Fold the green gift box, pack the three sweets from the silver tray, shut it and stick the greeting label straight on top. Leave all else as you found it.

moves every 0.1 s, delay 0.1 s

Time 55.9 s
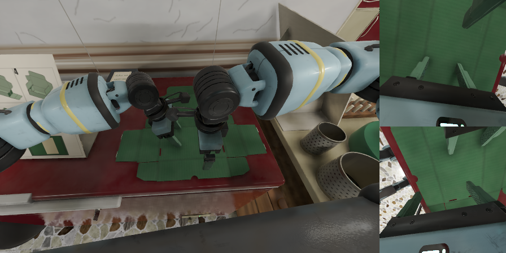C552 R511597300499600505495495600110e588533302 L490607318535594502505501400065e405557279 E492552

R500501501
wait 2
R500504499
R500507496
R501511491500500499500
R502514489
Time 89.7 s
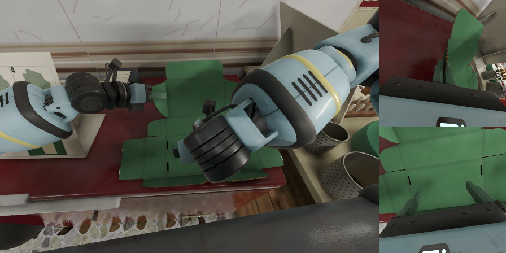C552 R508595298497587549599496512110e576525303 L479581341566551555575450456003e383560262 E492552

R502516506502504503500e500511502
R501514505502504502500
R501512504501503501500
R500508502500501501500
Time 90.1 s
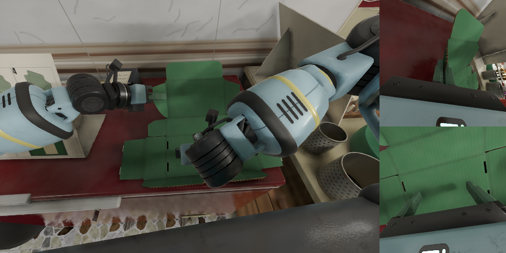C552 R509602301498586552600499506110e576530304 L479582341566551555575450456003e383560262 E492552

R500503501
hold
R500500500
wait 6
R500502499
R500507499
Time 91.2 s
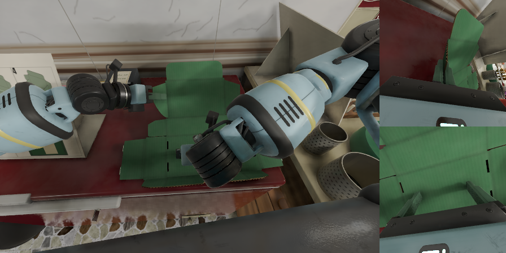C552 R509603301497585552600500506110e576531304 L479582341566551555575451456003e383560262 E492552

R500511500500500500500
R501512499
R501511499
R501511498 L499497502
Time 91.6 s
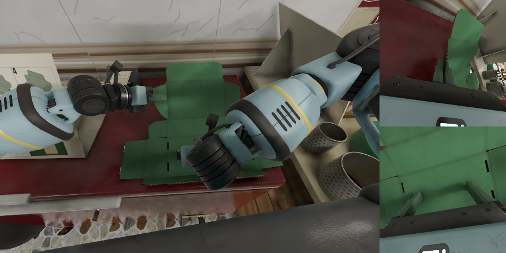C552 R509605302497585553600500506109e576533305 L479583341566551555575451456003e383561262 E492552

hold
R501511498
hold
hold
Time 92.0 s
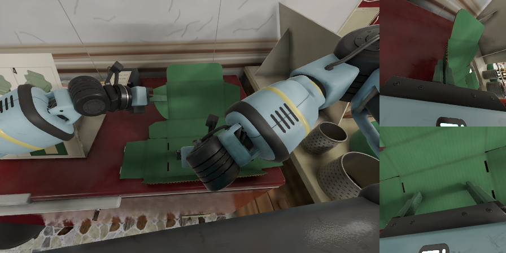C552 R509605302497584554600500506109e575533305 L479583341566551555575451456003e383561262 E492552

hold
hold
R501511498 L499493499504500500500
L500491494508500500500
L500487489512501499500
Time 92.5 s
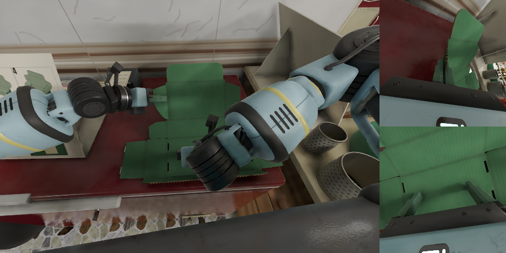C552 R509606302497584554600500505109e575534305 L479582339566548558575453454003e382562261 E492552

L500485485515503498500
R501510498 L500483483516505497500
R501511498 L500484483515506497500
L500487484514507497500
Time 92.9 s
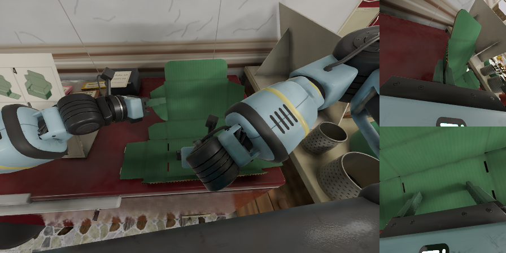C552 R509606302496584554600500506109e575534305 L479577332571532563571463440003e378567254 E492552

L500488484514508498500
L500489483514508498500
L501491483514509498500
L501492482514509498500
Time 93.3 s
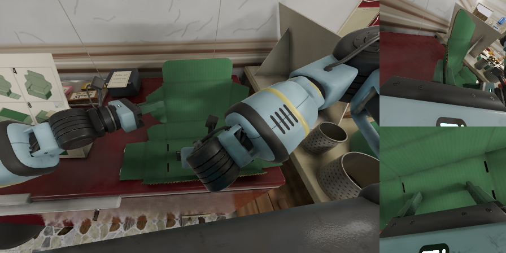C552 R508606301496584553600500507109e575534305 L480574325579516560562475425003e374568247 E492552

L502493482513510499500
L502495483512510500500
L502497484512511500500
L502498483511511500500
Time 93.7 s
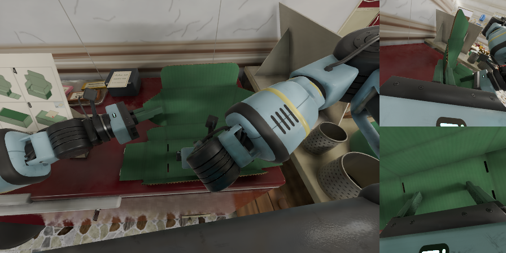C552 R508606301496585553600500507109e576534305 L480573317587504550550491414003e371562245 E492552

L502498483511512501500
L502499483511512501500e498482505
L503500483510512502500
L503500484509512502500
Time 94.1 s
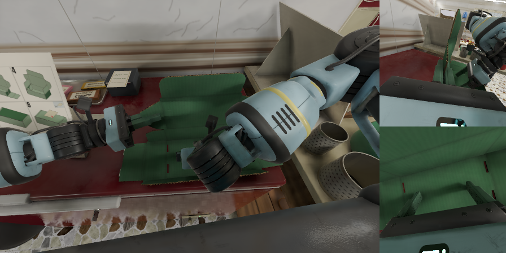C552 R508605301496585553600500508109e576533305 L480572310594497535535508407003e369554246 E492552

L502501487507511502500
L502501490505508501500
L502501493503506501500
R502511501
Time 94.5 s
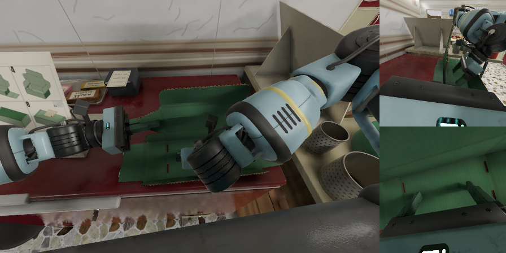C552 R508605301495585553600500508109e576533305 L480573306597497524524519405003e370551248 E492552

hold
hold
L502501498
L502503497499501500500
L502505495500500500500
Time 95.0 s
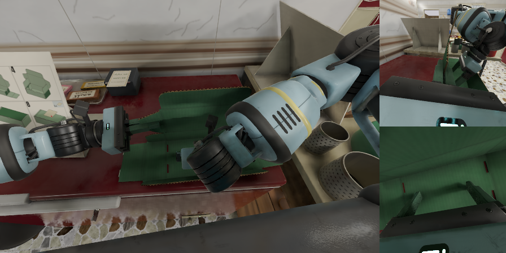C552 R508605301495585553600500508109e576533305 L480573306597497523523520405003e370551248 E492552

L502507494500500500500
L502508494499501500500
L502509494499502500500
L502510493498503501500
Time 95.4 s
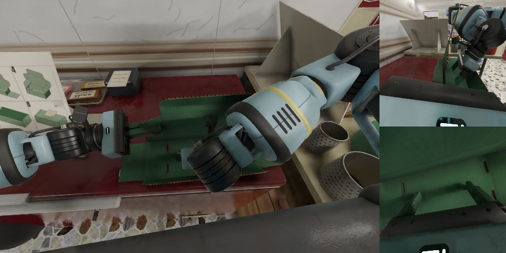C552 R508605301495585553600500508109e576533305 L481574303597496522523524406003e369552247 E492552

L502511493498504501500
L501511495498504501500
L501510497
L501509499
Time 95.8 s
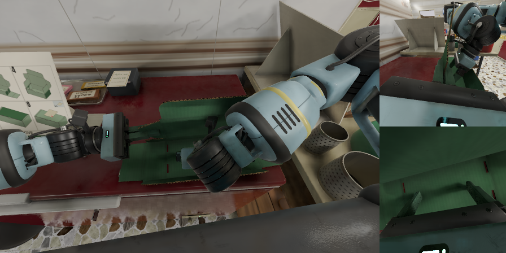C552 R508605301495585553600500508109e576533305 L481575301598497519519525405003e369551247 E492552

L501509499498501500500
hold
hold
hold
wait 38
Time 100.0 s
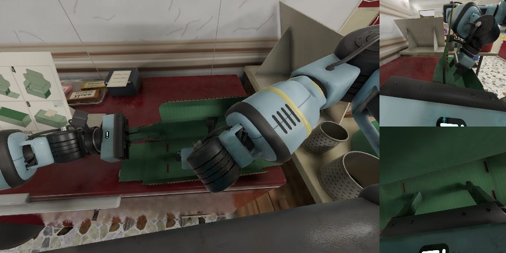C552 R508605301496585553600500508109e576533305 L481575301598497519519525405003e369551247 E492552

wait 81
L500507503497498499500
L500505507495496499500
L499503511494493499500
L498501515492490498500
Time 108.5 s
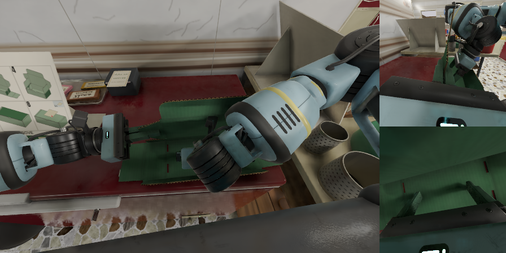C552 R508605301496585553600500508109e576533305 L481574302597496523523523405003e369553246 E492552

L498502516491488498500
L499502514491488499500
L499503513491489499500
L499504513491489500500
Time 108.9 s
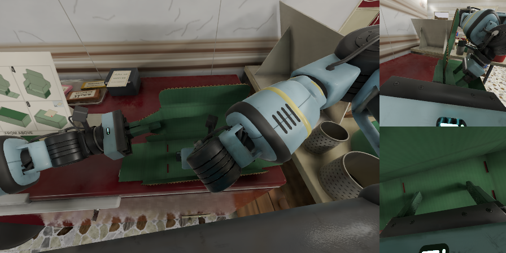C552 R508605301496585553600500508109e576533305 L480572307592496538538512408003e368560243 E492552

L499504512491490500500
L499504511492491500500
L499504509493493500500
L499505506495495500500
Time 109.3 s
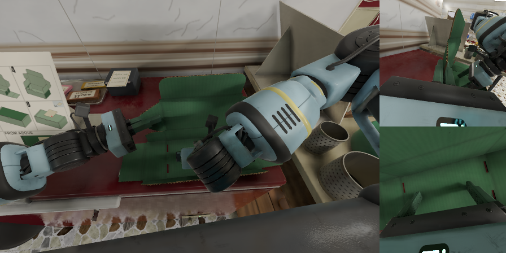C552 R508605301496585553600500508109e576533305 L480572312586499551551502414003e370571240 E492552

hold
hold
hold
hold
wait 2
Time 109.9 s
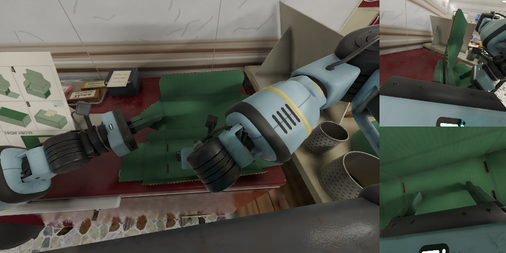C552 R508605301496585553600500508109e576533305 L480572312585500553553500415003e371573239 E492552

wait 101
L500499501500500500500
hold
hold
L500499501
hold
hold
hold
hold
L500500500500500500538
hold
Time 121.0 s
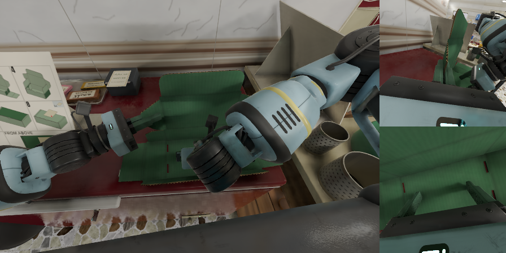C552 R508605301496585553600500508109e576533305 L480572312585500553553500415004e371573239 E492552

L500503501
hold
hold
hold
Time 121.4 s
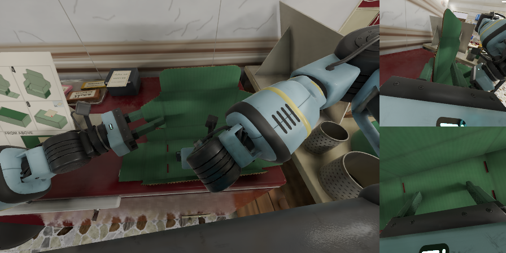C552 R508605301496585553600500508109e576533305 L480572312585500553553500415041e371573239 E492552

L500501501500500500540
L500501501500500500540
L500501502500500500540
L500501502500500500534
hold
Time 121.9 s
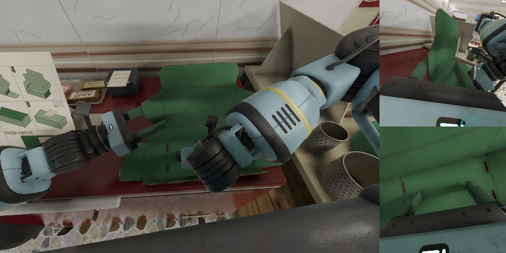C552 R508605301496585553600500508109e576533305 L480572312585499553553501415078e371573239 E492552

hold
hold
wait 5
L499501502499500500500
L499501502498499501500
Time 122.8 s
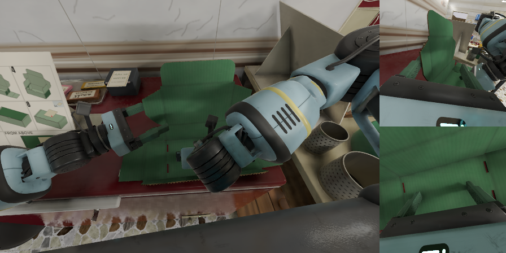C552 R508605301496585553600500508109e576533305 L480572312585500553553500415090e371572239 E492552

L500501502
hold
hold
L499501501500500500505
L497503501
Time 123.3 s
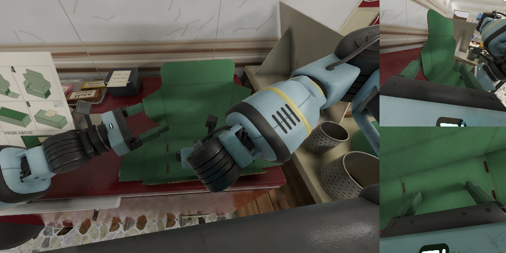C552 R508605301496585553600500508109e576533305 L480572313585501553553500415090e371573239 E492552

L494505501
L490503500
L487500498500500500504
L486499497
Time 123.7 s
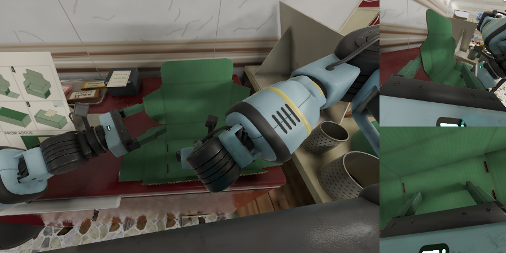C552 R508605301496585553600500508109e576533305 L477573312584501554554500416099e368569237 E492552

L486499498
L490499499
L494500500
hold
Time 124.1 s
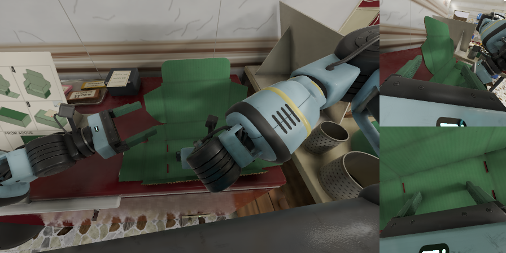C552 R508605301496585553600500508109e576533305 L472572311584501553553500416099e365564234 E492552

L499500501500500500504
hold
hold
L500501502500500500497
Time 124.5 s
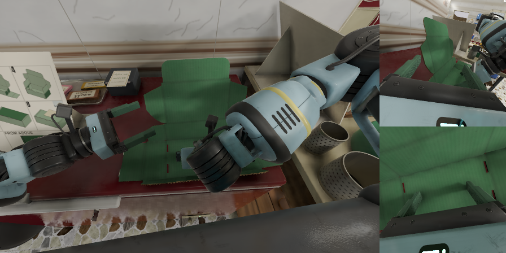C552 R508605301496585553600500508109e576533305 L471572311585501553553500415103e365563234 E492552

hold
hold
hold
L500503502499501503489
